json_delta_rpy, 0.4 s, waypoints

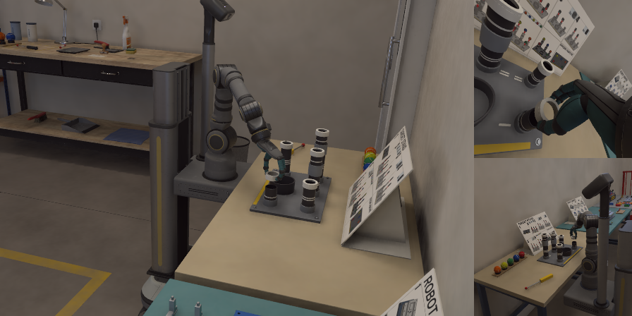R 340 -330 116, 0 0 -100, 86 -51 0, 41, tips 13 13 104, 19 66 105, 3 66 105. Base. Camera 585 -1716 701, -24 90 -36, 96 28 5

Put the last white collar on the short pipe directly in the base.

{"arm": {"position": {"x": -1.2, "y": -0.3, "z": -7.9}, "rotation": {"roll": 0.1, "pitch": 0.0, "yaw": 0.0}, "grip": 0.32, "thumb": {"thumb_x": 1.2, "thumb_y": 16.0, "thumb_z": -2.7}, "index": {"index_x": -0.8, "index_y": -11.3, "index_z": -1.9}, "middle": {"middle_x": -0.2, "middle_y": -7.4, "middle_z": -2.2}}}
